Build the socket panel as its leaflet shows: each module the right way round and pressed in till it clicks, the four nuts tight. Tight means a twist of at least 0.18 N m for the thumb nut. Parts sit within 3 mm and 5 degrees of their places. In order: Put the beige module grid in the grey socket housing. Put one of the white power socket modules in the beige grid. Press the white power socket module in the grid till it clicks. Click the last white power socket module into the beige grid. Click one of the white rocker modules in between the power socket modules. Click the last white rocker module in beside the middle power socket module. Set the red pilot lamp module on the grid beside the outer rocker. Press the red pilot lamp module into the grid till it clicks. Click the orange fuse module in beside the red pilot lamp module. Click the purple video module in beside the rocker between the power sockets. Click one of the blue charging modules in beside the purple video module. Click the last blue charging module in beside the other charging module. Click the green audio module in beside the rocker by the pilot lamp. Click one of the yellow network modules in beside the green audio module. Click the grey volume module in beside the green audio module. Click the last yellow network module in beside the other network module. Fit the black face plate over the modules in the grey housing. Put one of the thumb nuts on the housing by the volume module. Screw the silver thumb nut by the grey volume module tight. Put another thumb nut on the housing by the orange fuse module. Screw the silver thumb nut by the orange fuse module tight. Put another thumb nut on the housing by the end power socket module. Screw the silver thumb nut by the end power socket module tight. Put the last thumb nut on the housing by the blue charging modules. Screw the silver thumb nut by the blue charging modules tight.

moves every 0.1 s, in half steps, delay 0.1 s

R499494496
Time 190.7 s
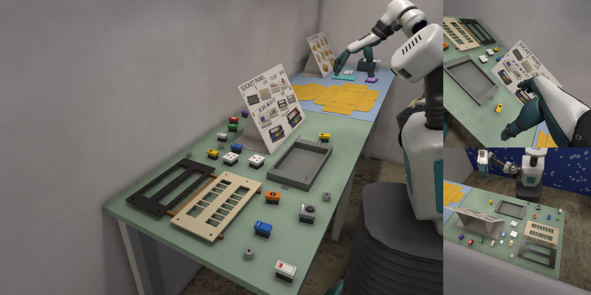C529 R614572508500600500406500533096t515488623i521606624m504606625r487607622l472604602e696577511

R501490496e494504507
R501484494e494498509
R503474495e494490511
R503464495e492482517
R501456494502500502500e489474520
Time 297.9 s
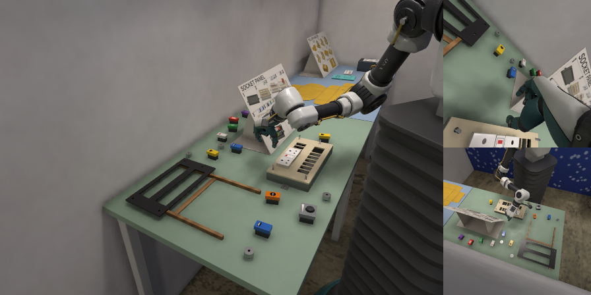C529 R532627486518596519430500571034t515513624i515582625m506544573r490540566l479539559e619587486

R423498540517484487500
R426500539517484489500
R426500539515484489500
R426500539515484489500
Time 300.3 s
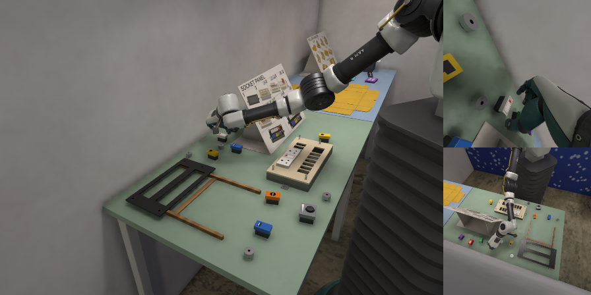C529 R491636534530582549415500552041t515508624i515585626m506544574r490540566l479539560e572577475

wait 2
R504494499
hold
R504494501
hold
R502494498
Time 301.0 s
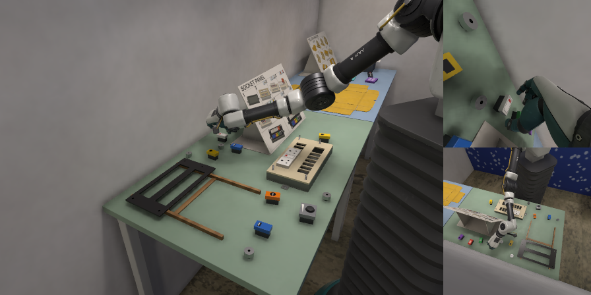C529 R491636534530582549415500552041t515508624i515585626m506544574r490540566l479539560e573577475

hold
hold
R504504499
R506514499500498502500
R504520499
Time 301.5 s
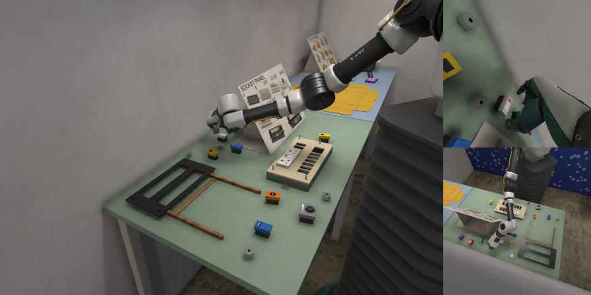C529 R491637534530582549415500552041t515508624i515585626m506544574r490540566l479539560e573577475

R504518501
R500512498
R502508498
R503502497
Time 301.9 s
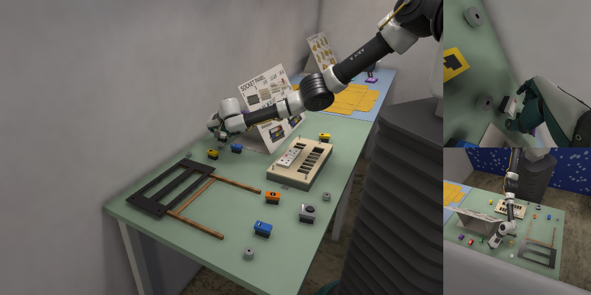C529 R491641534529582549414499552041t515508624i515585626m506544574r490540566l479539560e572577474

hold
hold
hold
R502496498t500506500i500496500
hold
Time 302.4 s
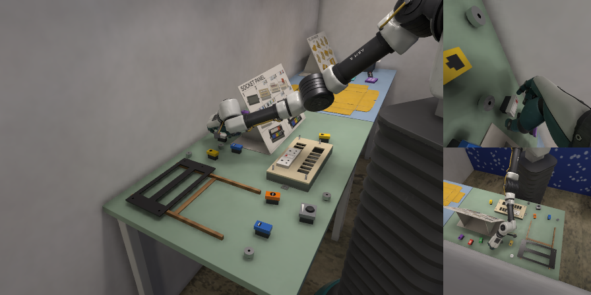C529 R491642534529582549414499552041t515508624i515585626m506544574r490540566l479539560e571577473

Rt500506500i500496500
Rt500504500i500495500
Rt500503500i500495500
Rt500503500i500495500
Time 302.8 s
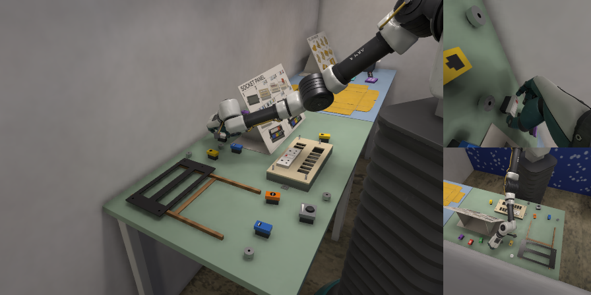C529 R491642534529582549414499552031t515515624i515579626m506544574r490540566l479539560e571577473

Rt500503500i500495500
Rt500504500i500495500
Rt500504500i500494500
Rt501508499i501491498m500500499r500500499l500500499
Rt501519496i502480495m500500497r500500497l501500497
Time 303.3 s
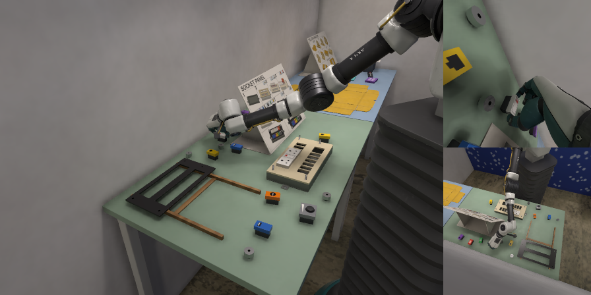C529 R491642534529582549414499552026t515518624i515575626m506544574r490540566l479539560e571577473

Rt503530491i504471490
Ri503472491m500500497r500500497l501501497
Rt502531491i503470490m500500497r500500497l501500497
Rt502530492m500500497r500500497
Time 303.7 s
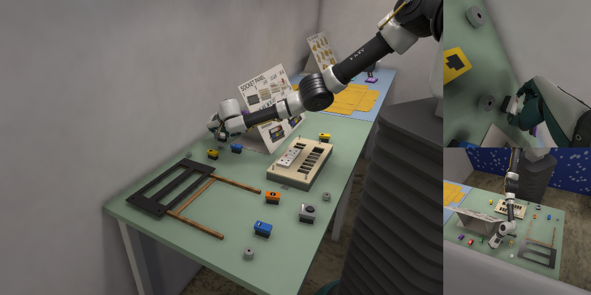C529 R491642534529582549414499552024t515519624i515573625m506544571r490540563l479539557e571577473

Rm500500497r500500497l500500498
hold
Rt502531491i505471491m500500497r500501497l500500498
R503488497
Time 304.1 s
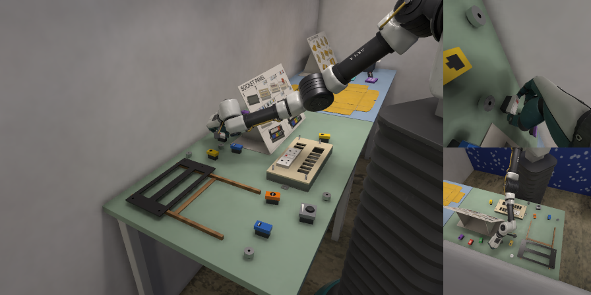C529 R491642534529582549414499552024t515519624i514573625m506544567r490540560l479540554e571577473

R502478492m500500497r500501498l500501498
R498464489
R497456487m500501498r499501499
R497450477500502500500
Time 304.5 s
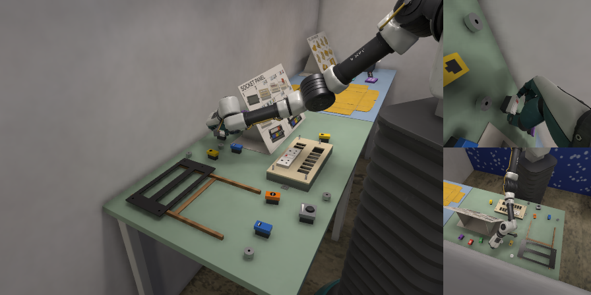C529 R491638533529582549414499552024t515519624i514573625m506544564r490541557l479540552e573578474

R499454459t501530491m500501499r499501499l500501499
R501462441500502500500
R502470427500504500500
R511476423r500501499
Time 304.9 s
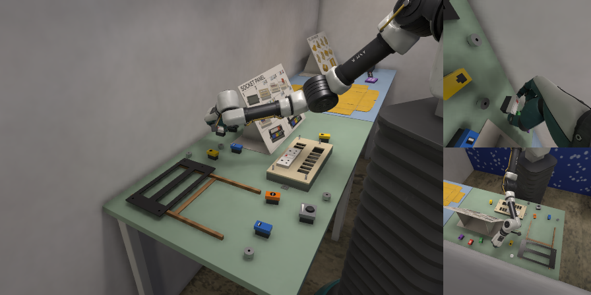C529 R490630525529582549415499552024t514519624i514573625m506545563r490542556l478541551e575579475

R527482424
R547486435500502498500
R566490443
R574492451
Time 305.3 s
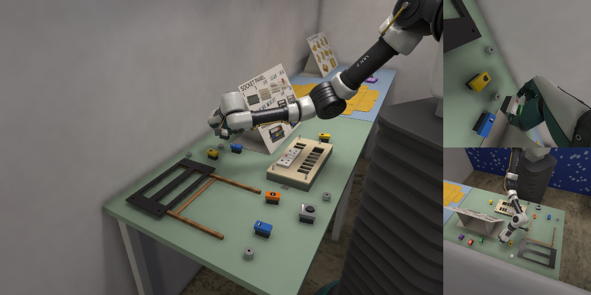C529 R496627511530582548416499554024t514519624i514573625m506545563r490543556l478542551e581584473

R578494452
R576496451
R576498451
R576498451
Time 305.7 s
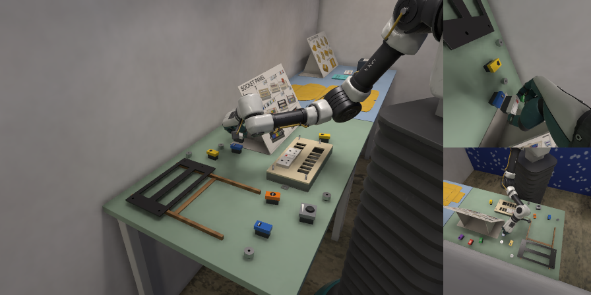C529 R510627501530582548416499554024t514519624i514573625m506545563r490543556l478542551e594589475

R576496453
R576496451
R574496451
R575498455
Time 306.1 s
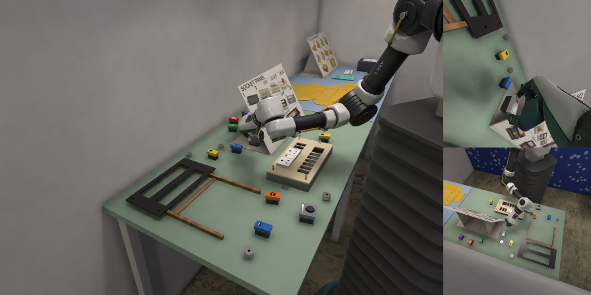C529 R525626492530582548416499554024t514519624i514573625m506545563r490543556l478542551e607592475

R575498467
R575500484
R574502500
R570502509
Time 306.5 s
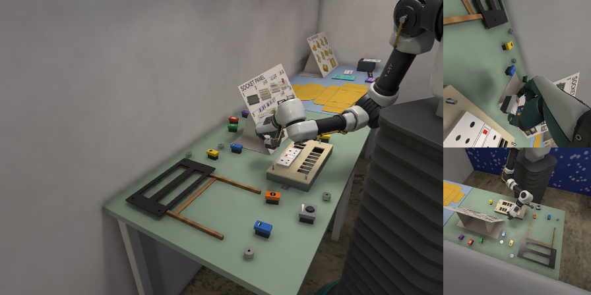C529 R540626487530582548416499554024t514519624i514573625m506545563r490543556l478542551e620594473

R567500511
R561500511
R555500510
R547500510
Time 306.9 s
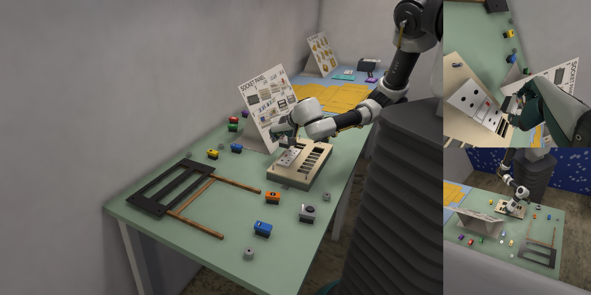C529 R553627489530582548416499554024t514519624i514573625m506545563r490543556l478542551e632590479

R541500507
R536502506
R530504505
R522504503
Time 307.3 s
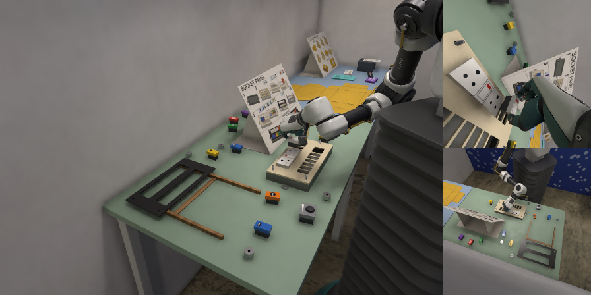C529 R561628491530582548416499554024t514519624i514573625m506545563r490543556l478542551e640585484

R516506502
R510504500
R506502499
hold
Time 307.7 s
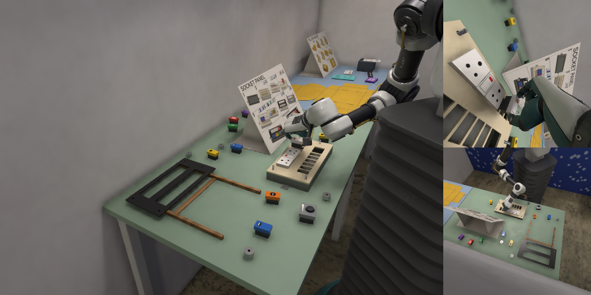C529 R564629492531582548416500554024t514519624i514573625m506545563r490543556l478542551e644583485

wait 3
R499498496
R495500495
hold
hold
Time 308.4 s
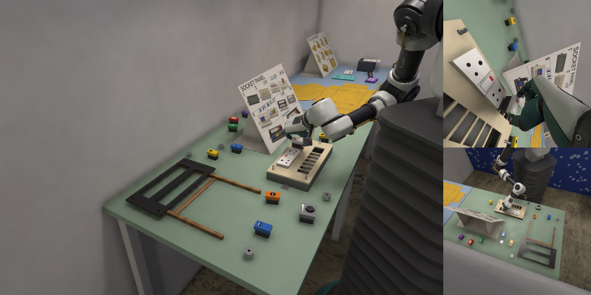C529 R564629492531582548416500554024t514519624i514573625m506545563r490543556l478542551e644583485

hold
R498498498500500502500
R498502498498500502500
R498504498495500503500
R499506496
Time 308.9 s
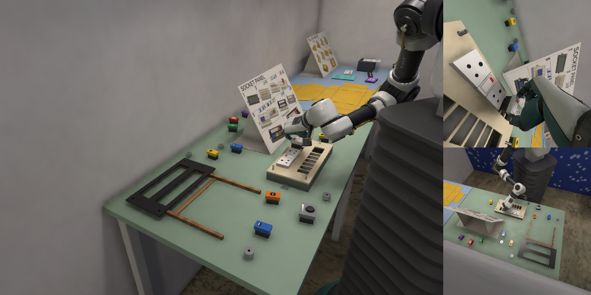C529 R564630492530583548416499554024t514519624i514573625m506545563r490543556l478542551e644583485

R499506496498502502500
R499506496
hold
R499500496
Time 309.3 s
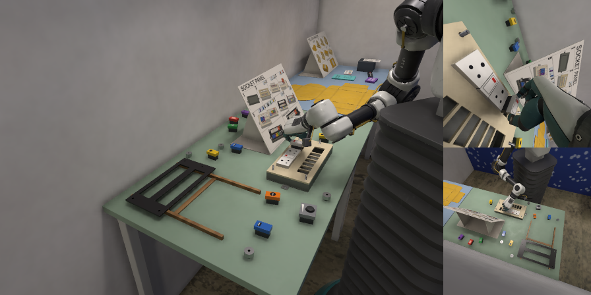C529 R564632491530584546417500555024t514519624i514573625m506545563r490543556l478542551e644583485

hold
hold
hold
R498498498500498500500
R500500500t504530491
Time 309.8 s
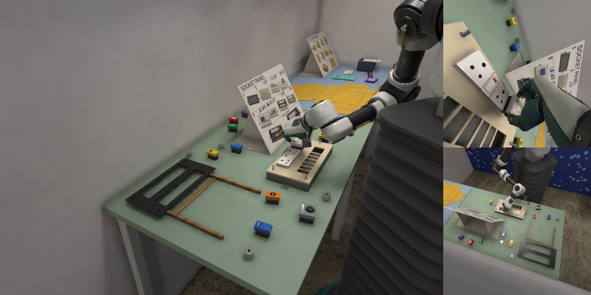C529 R564632491530584545417500555024t514519624i514573625m506545563r490543556l478542551e644583484

R500500500502498500500
hold
hold
hold
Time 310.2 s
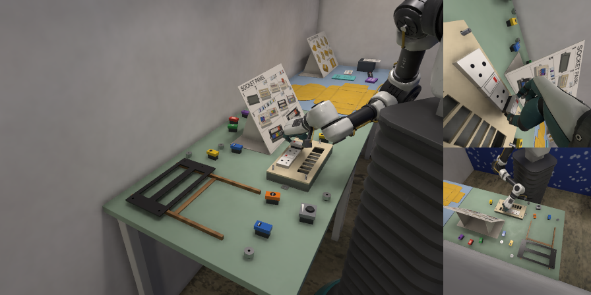C529 R564632492529584546416499554024t515520624i514573625m506545563r490543556l478542551e645583484

R499500496
R499502496500498498500
R499504496
R500504498
R500506498
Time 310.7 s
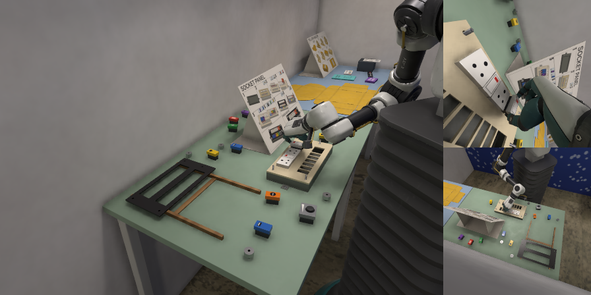C529 R564633491529584547415499553024t515519624i514573625m506545563r490543556l478542551e645584484

R498506498
R498504498t502530491
R498504498
R498506500
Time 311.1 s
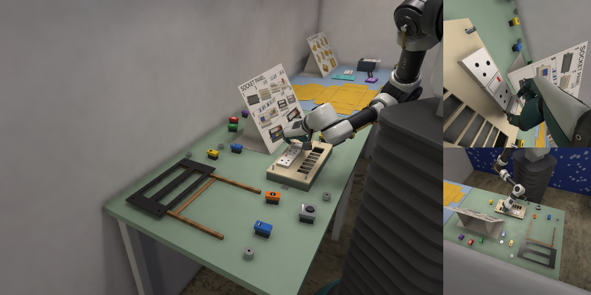C529 R564634491529583547415500553024t515520624i514573625m506545563r490543556l478542551e645584483

R498506500
R498506500
R498506500
hold
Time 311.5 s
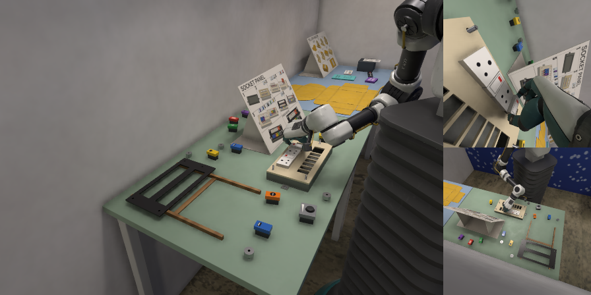C529 R564635492529583547415500553024t514519624i514573625m506545563r490543556l478542551e645584483

hold
hold
R498502498
hold
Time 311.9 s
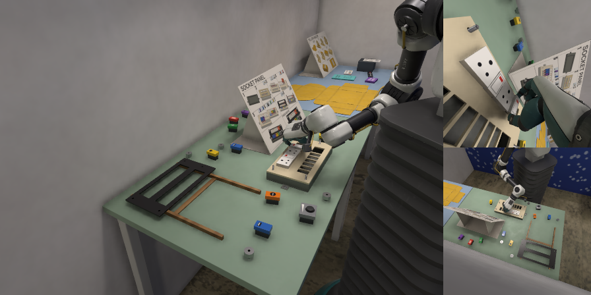C529 R564636492529584547415500553024t514519624i514573625m506545563r490543556l478542551e645584483

R498504500
R500504500
R500504500
R500506500
hold
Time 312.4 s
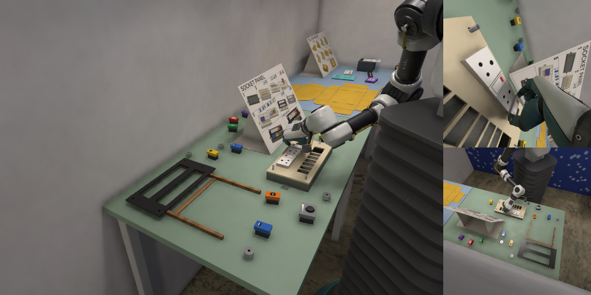C529 R563636491529583547415499553024t513519624i514573625m506545563r490543556l478542551e645584482

R498508500
R498508500
R500510498
R500510500
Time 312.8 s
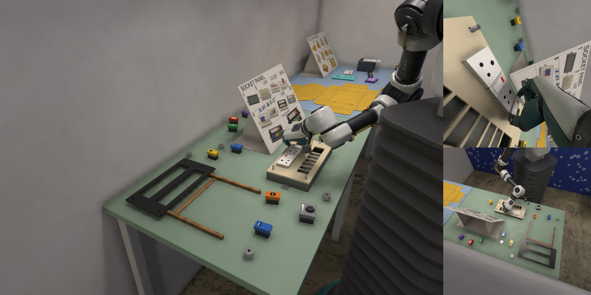C529 R563637491529583547415499553024t513519624i514573625m506545563r490543556l478542551e645585482

R500512500
R500510500
R500510500
R500510500
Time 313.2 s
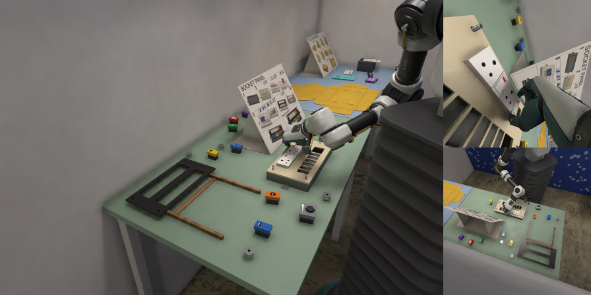C529 R563638491529583547415499553024t512519624i514573625m506545563r490543556l478542551e645585481

hold
R500512500498500500500
hold
R500510500
R502506500
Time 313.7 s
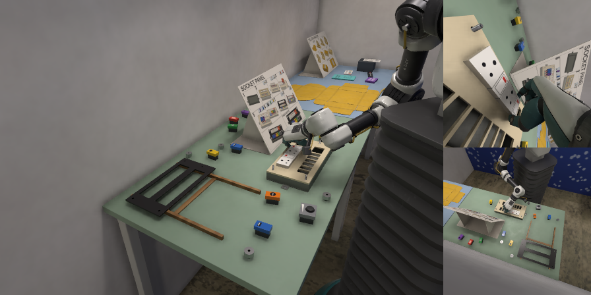C529 R563638491528583547416499554024t512519624i514572625m506545563r490543556l478542551e645585481

R502504500
R502500500
R500498500
hold
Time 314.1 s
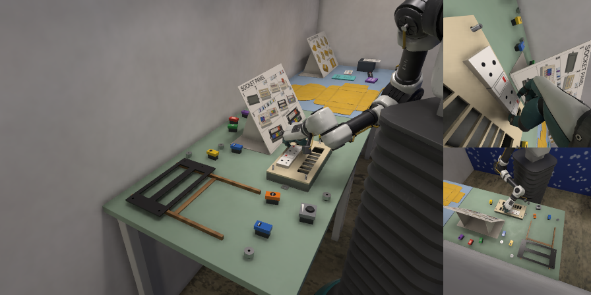C529 R563638491529584547415499553024t513519624i514573625m506545563r490543556l478542551e645585481

hold
R498498498
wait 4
R498498498
hold
hold
Rt502525494i504476493
Rt501510499i502491499
Rt500499500i500501500
Rt500497500i499503500
Rt500496500i499505500
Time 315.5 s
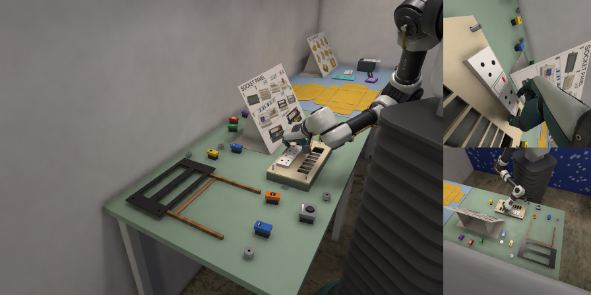C529 R563637491529584546415500553027t513517624i515574625m506545563r490543556l478542551e645585482

Rt501493500i500508500m500499505r500498503l501498502
Rt502495500i501506500m500498507r500498506l500498505
Rt501498500i501503500m500498508r500499505l500499504
Rm500500506r500500503l500499503
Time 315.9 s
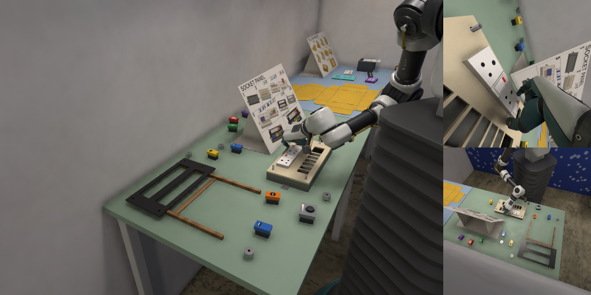C529 R563638491529584546415500553036t514511624i515581625m506543568r490540560l478540554e645585482

Rm500501504r500500502l500500502
Rm500501503r500500502
Rr500500502l501500502
Rr500500502
Rt501501500r500500502l500500502
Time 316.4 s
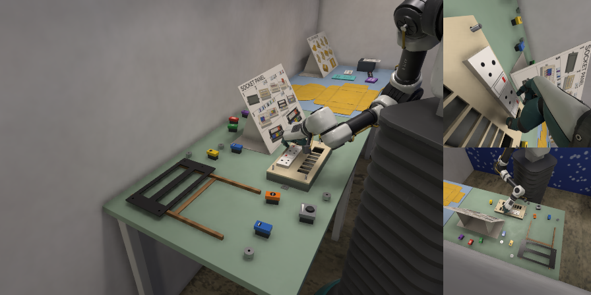C529 R563638491529584546415500553036t514512624i515582625m506544574r490541564l479539558e645585482

R500492498r500500502l500500502
R500484498
R500472498
R500464498
R500460498
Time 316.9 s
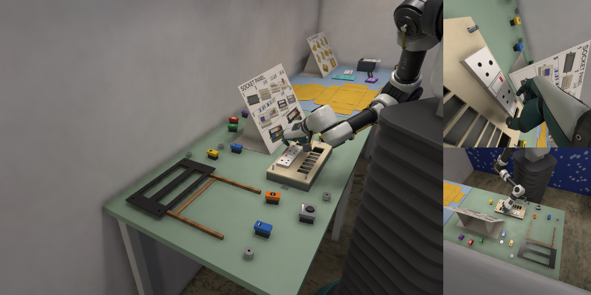C529 R563635492529584546415500553035t515512624i515581625m506544574r490541566l479539560e645584483

R500462498
R498468498
hold
R499492496
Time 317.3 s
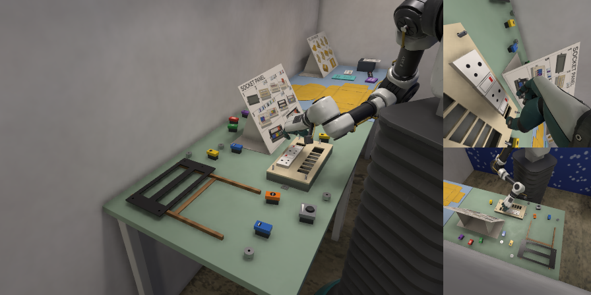C529 R564628492529584546415500553035t515512624i515581625m506544574r490541566l479539560e644581487

hold
hold
R496484491
R491470484t500506500i500494500m500500499l500500499
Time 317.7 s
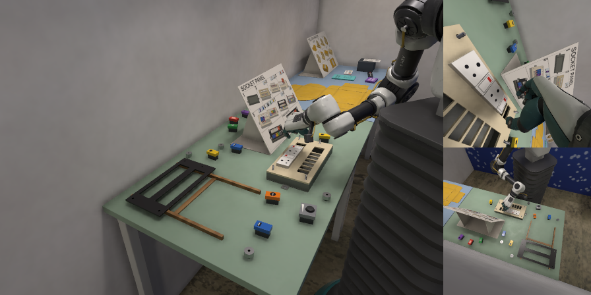C529 R564628491529584546415500553035t515512624i515581625m506544574r490541566l479539560e644581488

R487454475t500501500i500499500m500500501l501500500
R485450468500500502500t500509499i501491499m500500499r500500499l500500499
R471452457493500505500t500499500i500501500m500500501r500500501l500500501
R452460448486500509500
